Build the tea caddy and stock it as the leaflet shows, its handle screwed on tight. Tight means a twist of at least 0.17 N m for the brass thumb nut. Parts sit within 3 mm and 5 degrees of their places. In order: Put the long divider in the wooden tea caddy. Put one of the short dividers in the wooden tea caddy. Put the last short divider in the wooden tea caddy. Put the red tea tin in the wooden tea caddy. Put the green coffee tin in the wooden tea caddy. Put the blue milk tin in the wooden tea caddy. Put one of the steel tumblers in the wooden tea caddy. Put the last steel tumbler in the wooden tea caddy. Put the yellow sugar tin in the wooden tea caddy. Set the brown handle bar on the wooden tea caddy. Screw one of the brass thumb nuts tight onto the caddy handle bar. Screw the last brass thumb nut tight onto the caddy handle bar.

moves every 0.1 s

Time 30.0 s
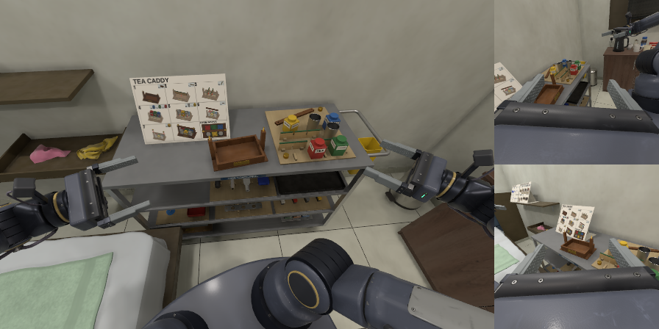C551 R579593333425507565565498576110e588562230 L441592314587507549546520414110e414537231

hold
B502495500
B506483500
R501501501 L501500501 B510470500
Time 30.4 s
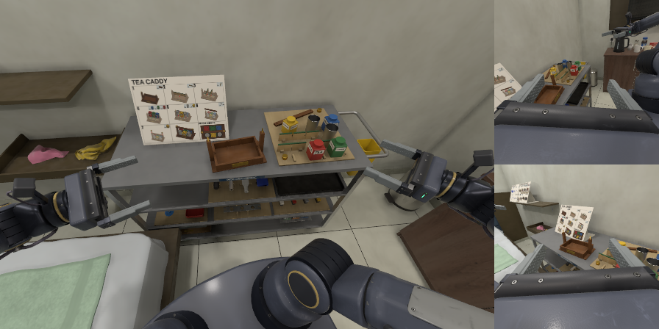C551 R579593333425507565565498576110e587562230 L442592314587507549546520414110e413537231

B512463500
B510468501
R500499500 B505483501
hold
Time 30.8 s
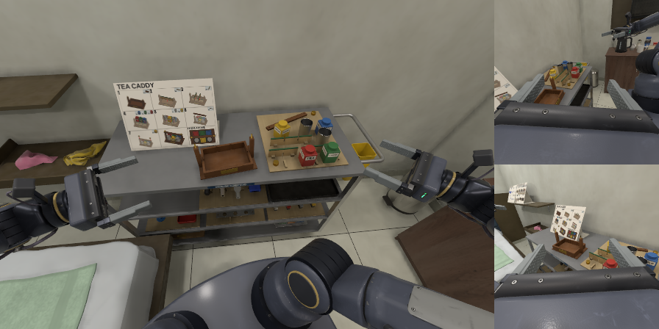C551 R578593332424507565565499576110e586562229 L441592313587507548546520414110e412537230

hold
hold
hold
hold
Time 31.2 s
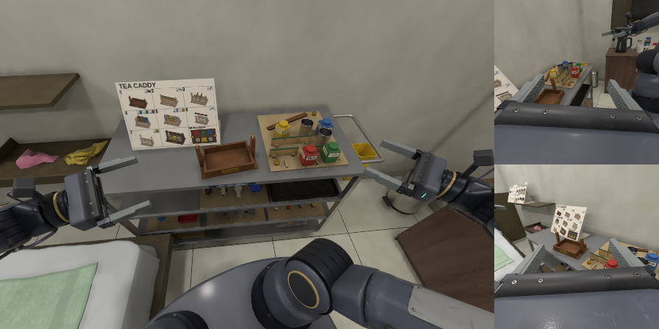C551 R579593333424507565565499576110e587562230 L441592314587507549546520414110e413537231

hold
hold
R486502505497498496460
R473504511494495492460
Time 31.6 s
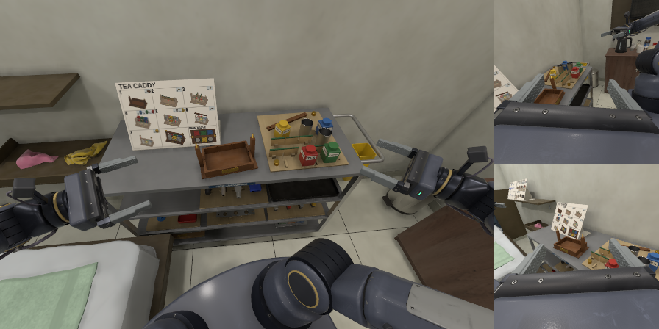C551 R575594334423511563564498577110e587561231 L441592314587507549546520414110e413537231

R461507518491492489460
R456510523490490486500
R455514527489489484500
R459515529490490483460
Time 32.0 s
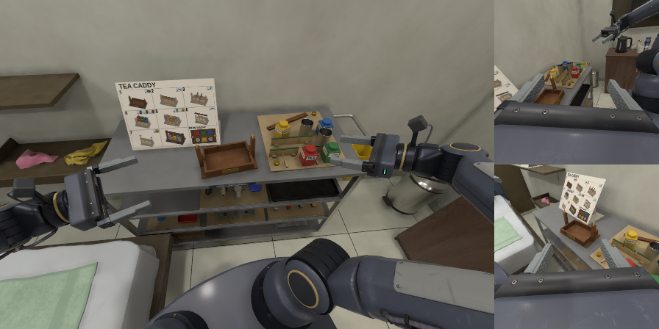C551 R557599345420537548551499586076e582550245 L441592314587507549546520414110e414537231

R462518532490489482460
R467521533491489481460
R472524536492489481472
R477525538492489480500
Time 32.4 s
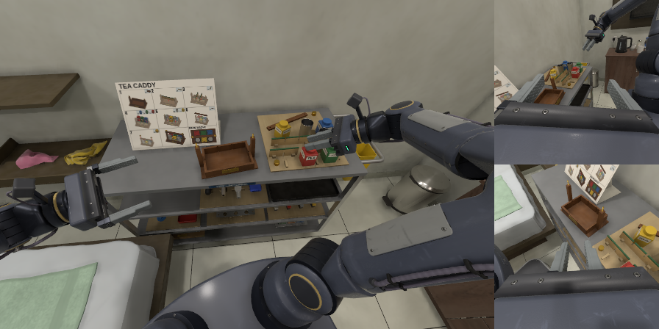C551 R545607357426560531538499593027e572539270 L441592314587507549546520414110e414537231

R482527540493489480500
R488529541494490480500
R493530542495490481500
R498531541496490482500
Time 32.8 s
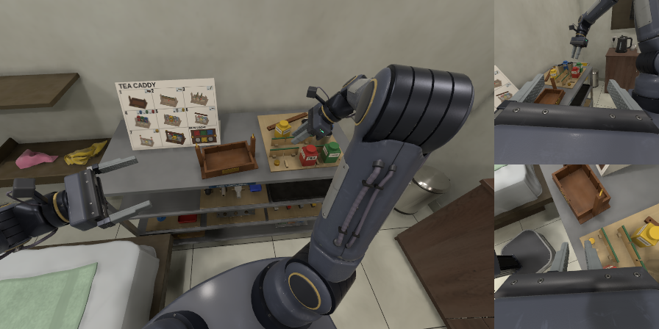C551 R540621378447584511520500598027e548537301 L441592313587507549547520414110e414537230

R502532541497490482500
R505533542498490482500
R508533543499491483500
R511531541500492484500
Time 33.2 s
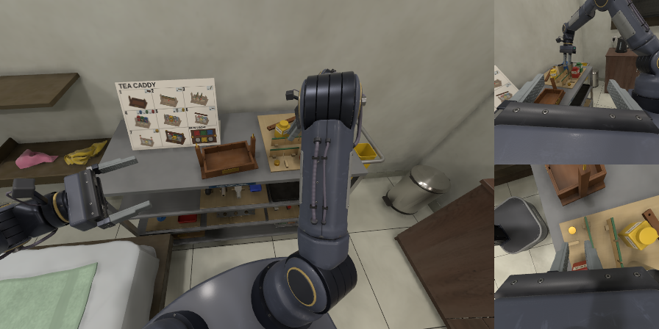C551 R542635396469595501505500600027e535550324 L441592313587507549546520414110e414537230

R515531541500492484500
R517531542501492484500
R519531541501493485500
R518528538502493487500
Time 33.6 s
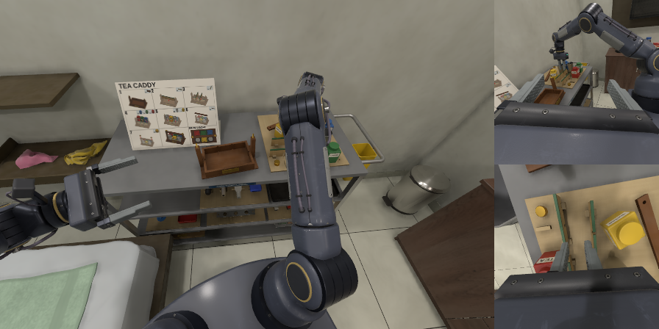C551 R549649413490600498494501600027e530568340 L442592313587507549546520414110e414537230

R516524531502495489500
R513516522502497492500
R508507511502498496500
hold
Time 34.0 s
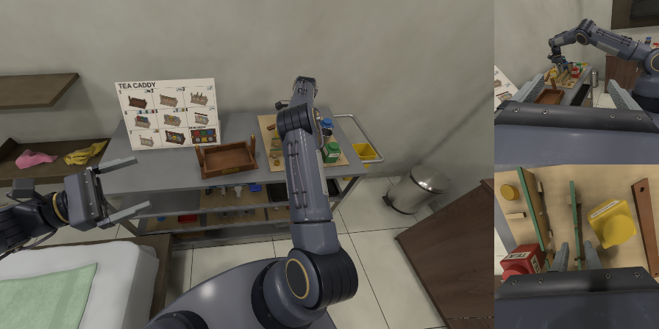C551 R553655421500600500489500599027e532581348 L442592313587507549546520414110e414537229

R501497500
hold
R500499499
R500501499
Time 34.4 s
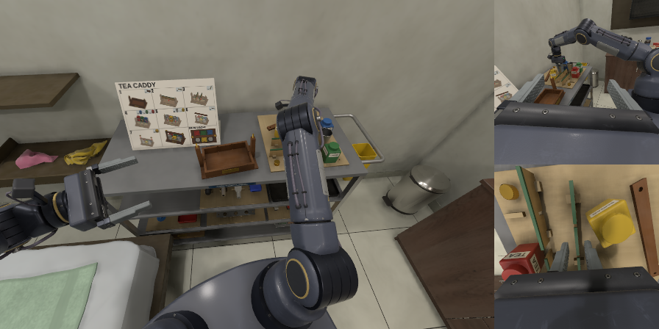C551 R553655422500600500489500599027e532581348 L442592313587507549546520414110e414537230

R501509499
R501518499500500499500
R501520499e495513506
R500516499
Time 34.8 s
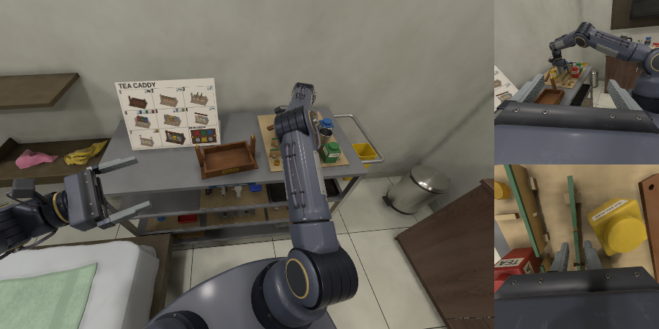C551 R554662422501600500489500599027e531584349 L442592313587507549546520414110e414537230

R500508499
R500502499
hold
R500499499500500500474
hold
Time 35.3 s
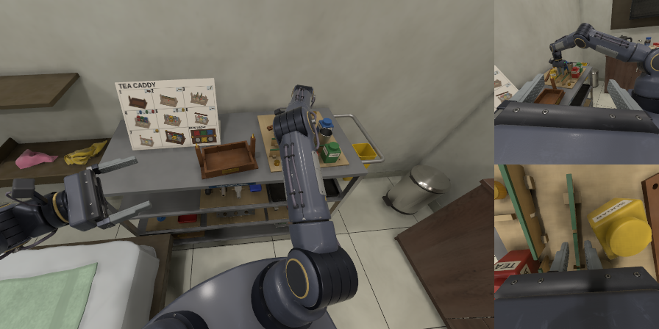C551 R554664422501600500489500599027e530585349 L442592313587507549546520414110e414537230

hold
hold
hold
hold
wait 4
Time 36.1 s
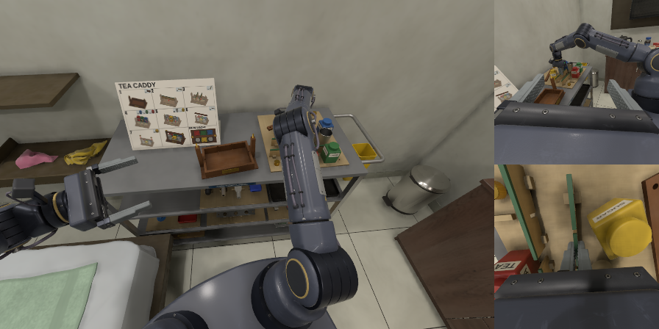C551 R554664422501600500489500599005e530585349 L442592313587507549546520414110e414537230

R500498498
hold
hold
hold
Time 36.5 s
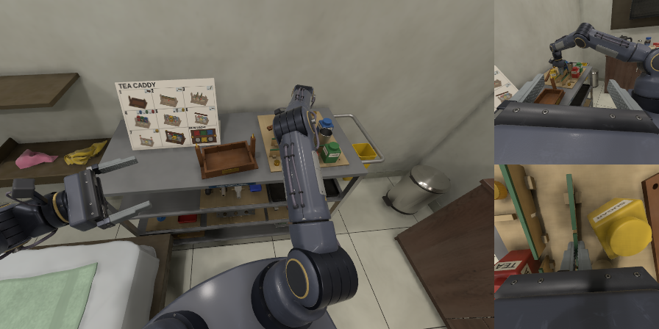C551 R554663422501600500489500599005e530585349 L442592313587507549546520414110e414537230

R500486499
R499473498
R494462496
R487456494
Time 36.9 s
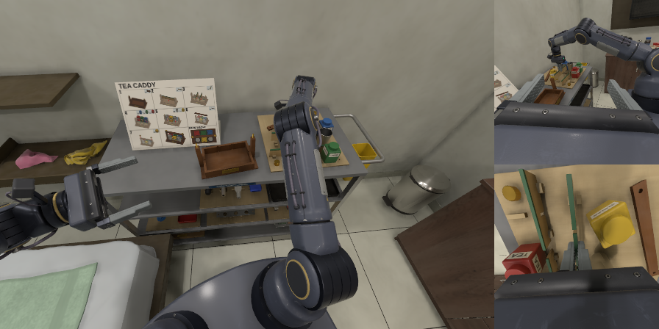C551 R552652421501600500489500599005e530581347 L442592313587507549546520414110e414537230

R479455492500499500500
R471458489
R464466486499498500500
R458470485
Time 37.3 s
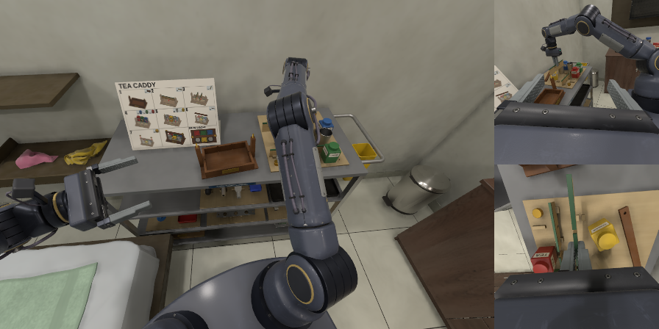C551 R538635417501600500486500599005e524570341 L442592313587507548546520414110e414537230

R456476483500498500500
R454479483500498500500
R453480482500498500500e475488482
R454481483500498500500e476491483
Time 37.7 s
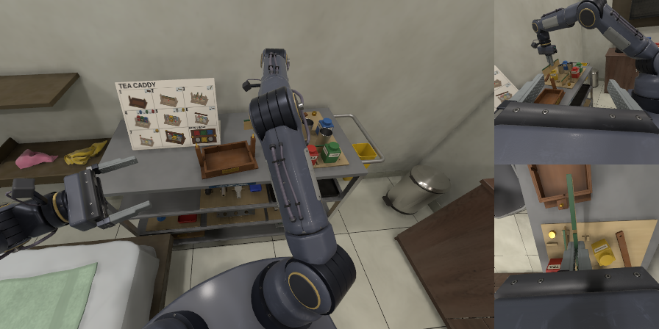C551 R519626410501600500484500599005e514562332 L442592313587507548546520414110e414536230

R455481483500497500500
R455481483
R454482483499498500500
R454485483499498500500
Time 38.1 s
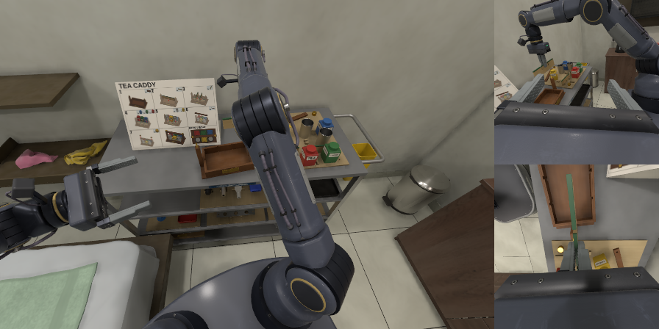C551 R499619403501600500480501598005e506559326 L442592313587507549546520414110e414537230

R453493483500498500500
R455502483500498500500
R463519485500498500500
R472536489500498501500
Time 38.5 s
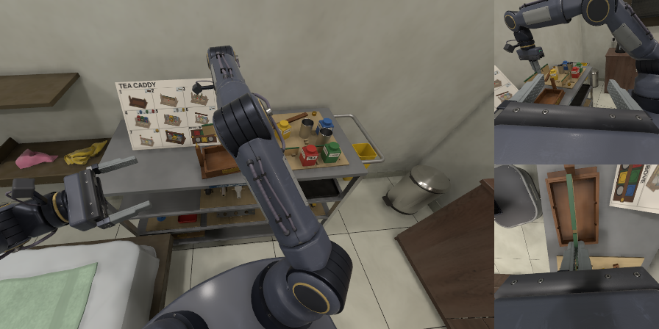C551 R481623397501600500477501597005e498560321 L442592313587507549546520414110e414537230

R484547493e482511497
R494549497
R499547499
R501544499
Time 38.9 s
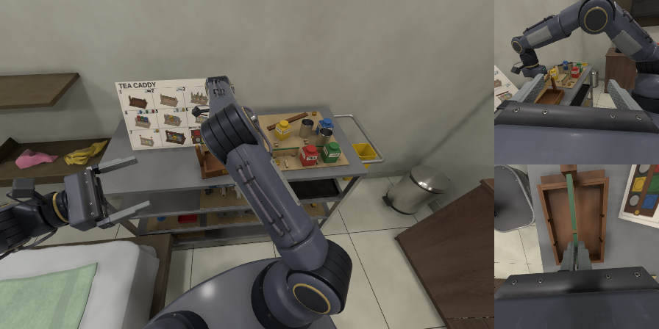C551 R478644396501600499477501597005e492565321 L442592313587507549546520414110e414537230

R502533499
R501522499
R501511499
hold
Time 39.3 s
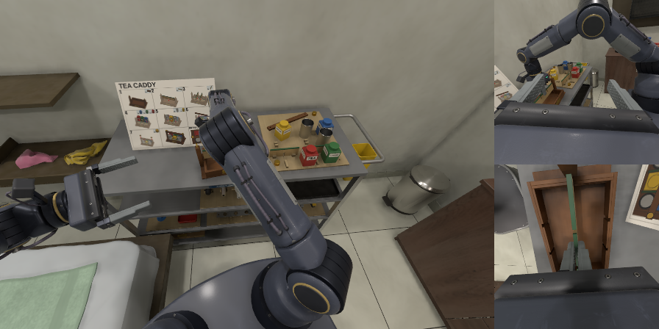C551 R478653395501600500477500597005e491568323 L442592313587507549546520414110e414537230

R501500499
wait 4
R502499500
hold
hold
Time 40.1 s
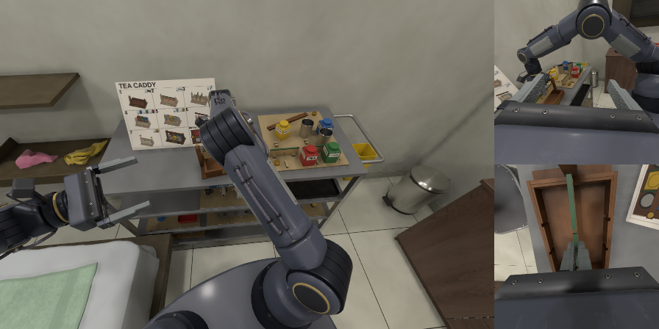C551 R478653396501600500477500597005e491568323 L442592313587507549546520414110e414537230

hold
R500499499501500499500
R500500499501500497500
R500502499501500497500
R500503500
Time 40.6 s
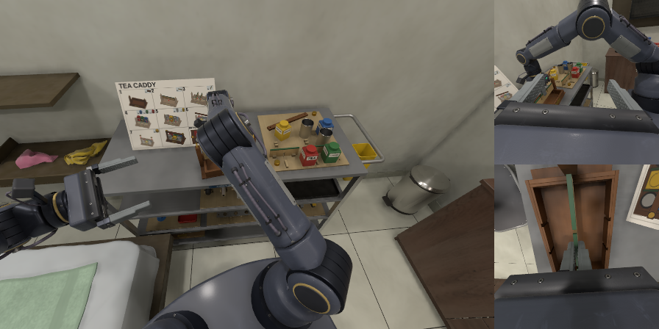C551 R478653396504600501477500597005e489569322 L442592313587507549546520414110e414537230

R500503499
R500502499
R500502499
R500503499500500501500
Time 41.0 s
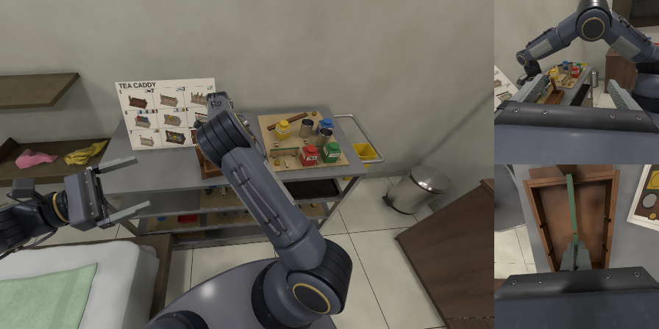C551 R478655396504600501477500597005e489569322 L442592313587507549546520414110e414537230

R501504499500500502500
R501504499499500503500
R502504500
R501505500
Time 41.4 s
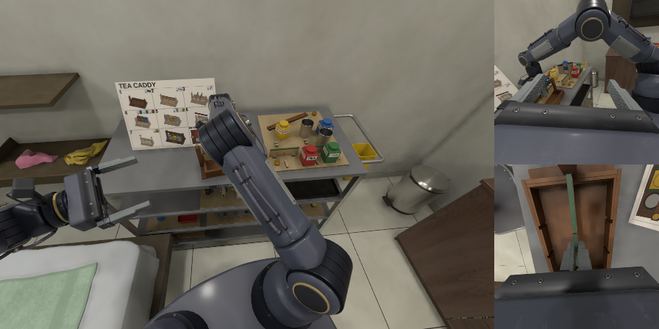C551 R478657396501600500477500597005e490570324 L442592313587507549546520414110e414537230

R501505499
R501504499
R501504499
R501505499
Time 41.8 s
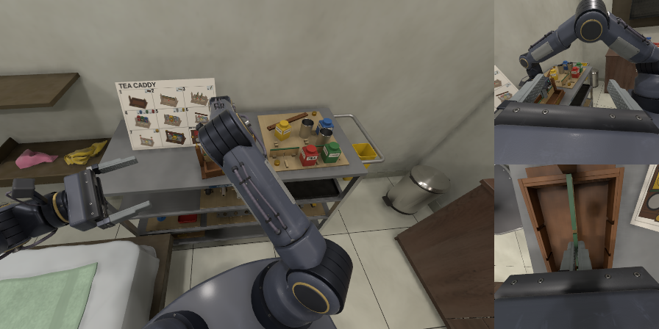C551 R478659396501600500477500597005e490570324 L442592313587507549546520414110e414537230

R501505499
R501504500
R501504500
R501504499
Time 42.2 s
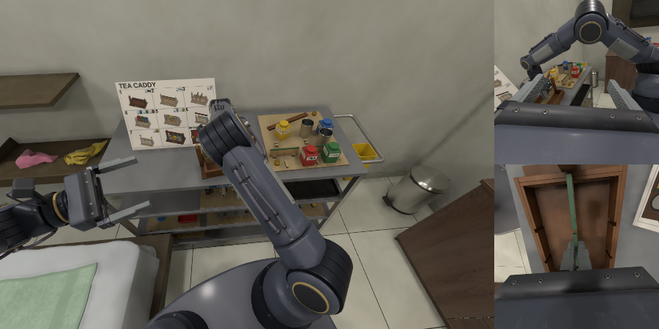C551 R478661396501600500477500597005e489572325 L442592313587507549546520414110e414537230

R501505499
R501505499
R501503499
R501501499
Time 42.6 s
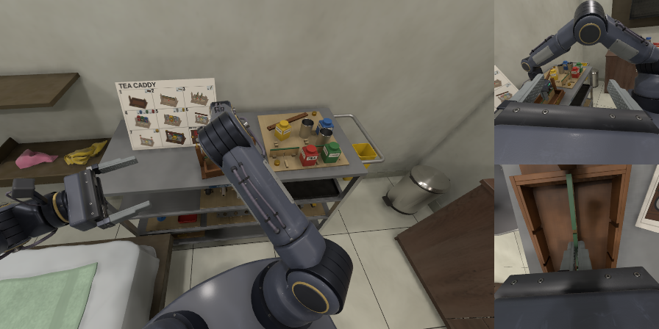C551 R478663396501600500477500597005e489572325 L442592313587507549546520414110e414537230

hold
hold
R501500500500500500518
hold
hold
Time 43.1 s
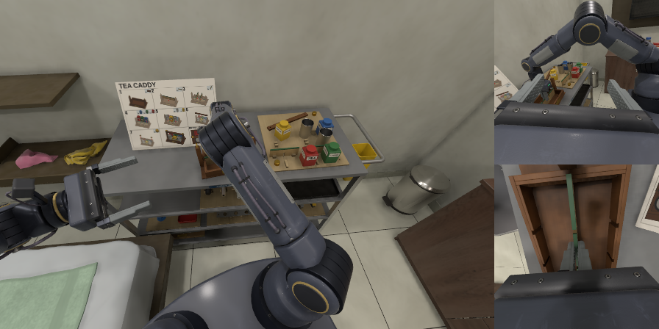C551 R478664396501600500477500597005e489572325 L442592313587507549546520414110e414537230

hold
hold
R501499499
hold
hold
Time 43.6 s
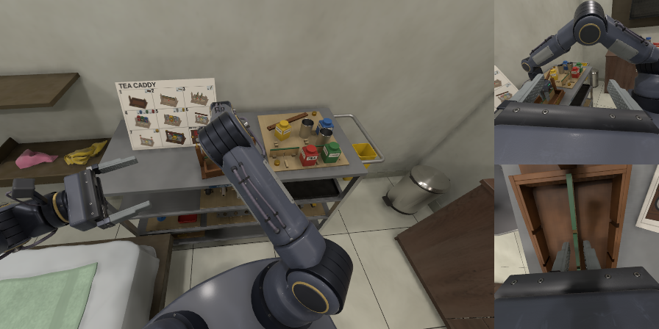C551 R478664396501600500477500597023e489572325 L442592313587507549546520414110e414537230

R501485499
R501470499
R505458500
R512453501e509483492
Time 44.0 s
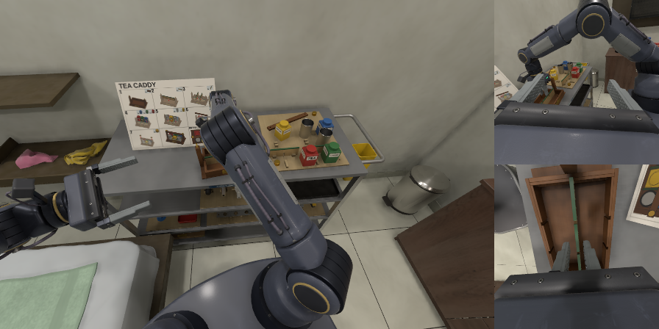C551 R480651396501600500477500597023e491568323 L442592313587507549546520414110e414537230

R522453502500501500500
R531459503500502500503
R541469504500502500500
R549477505500502500500
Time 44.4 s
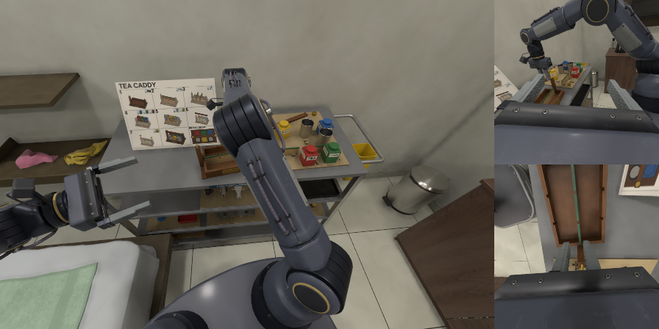C551 R494635397501600500479500598023e498560321 L442592313587507548546520414110e414537230

R553486505500503500500
R554492506500503500500
R553496506500503500500
R554496506500503500500
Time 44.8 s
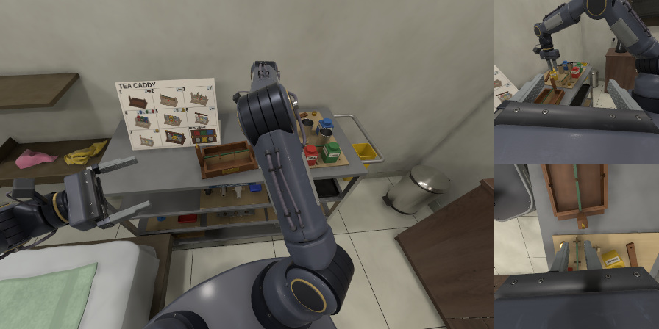C551 R516632400501600500483500599026e509556323 L442592313587507549546520414110e414537230

R554498505500503500500e521501511
R552503505500502500500e519504512
R551513505500502500500
R545524505500502500500
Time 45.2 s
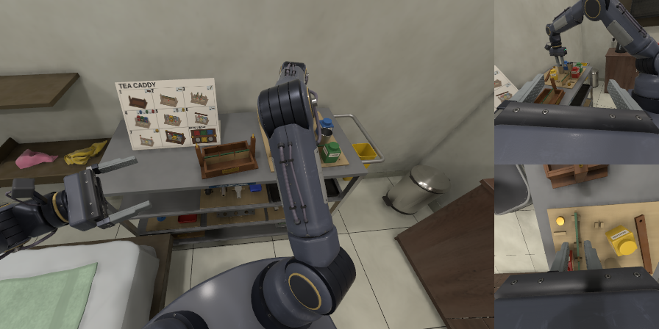C551 R538635403500600500487500599026e518556328 L441592313587507549546520414110e414537230

R534535504500502500500
R524542502
R512539500
R505530499
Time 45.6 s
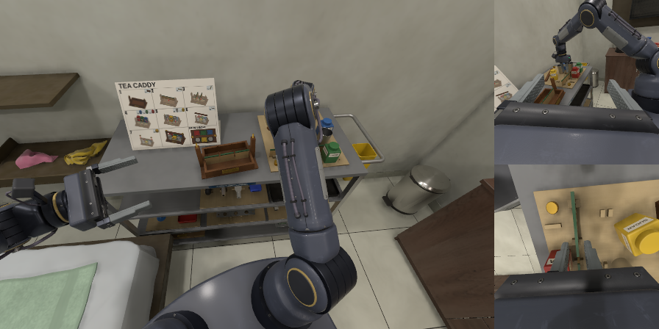C551 R547652404500600500488500599026e522563335 L441592313587507549546520414110e414537230

R501515499
hold
R500499499
hold
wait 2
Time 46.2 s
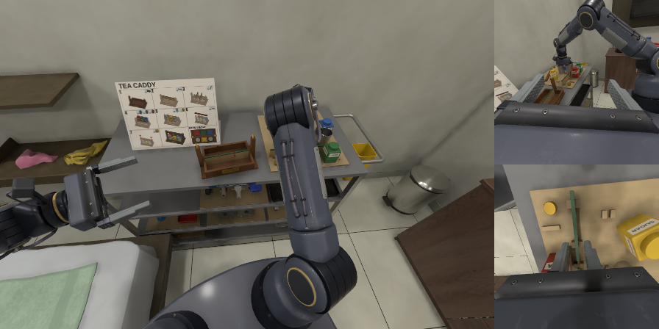C551 R547654404500600500488500599026e522564336 L442592313587507549546520414110e414537230

R500510499500501500500
R500521499
R500523499
R500517499
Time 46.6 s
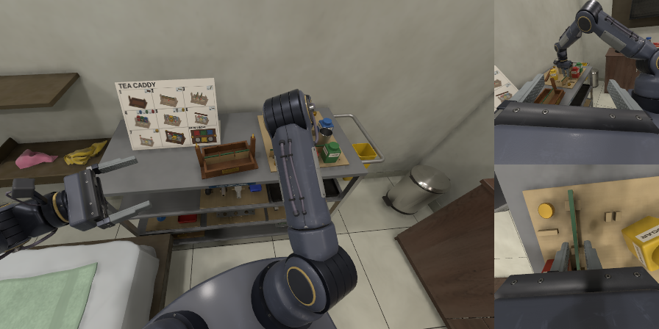C551 R546662404500600500489500599026e522567338 L442592313587507549546520414110e414537230

R500508499
R500502499
hold
R500499499500500500474
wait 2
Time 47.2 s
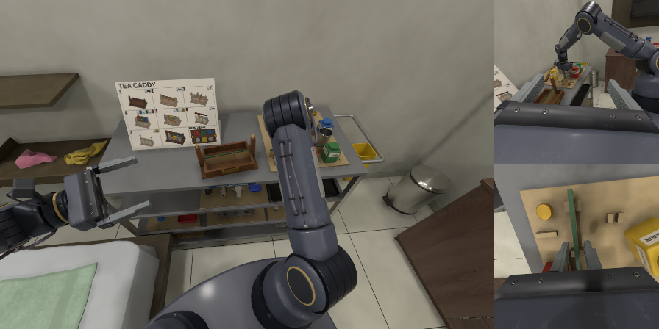C551 R546664404500600500489500599026e522568339 L442592313587507549546520414110e414537230

hold
hold
hold
hold
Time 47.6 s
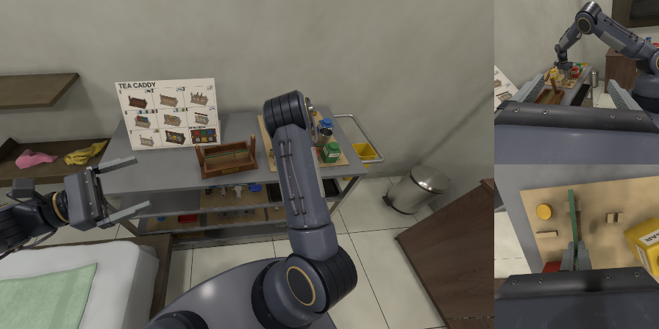C551 R546664404500600500489500599005e522568339 L442592313587507549546520414110e414537230

hold
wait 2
R501486499
R500472499e499489492
R499457499e499484488
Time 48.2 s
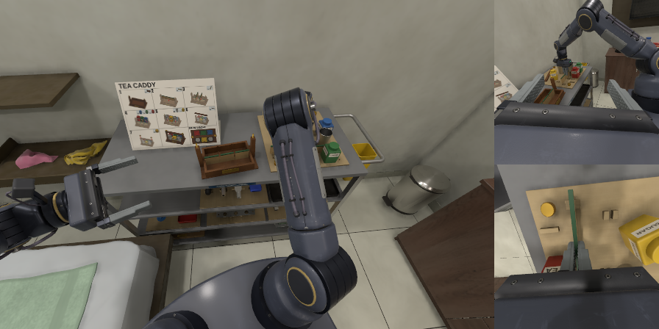C551 R546656404500600500489500599005e522566337 L442592313587507548546520414110e414537230

R498451499500499501500e500483486
R493446498500495500500
R484449497500490500500
R472453497500482500500
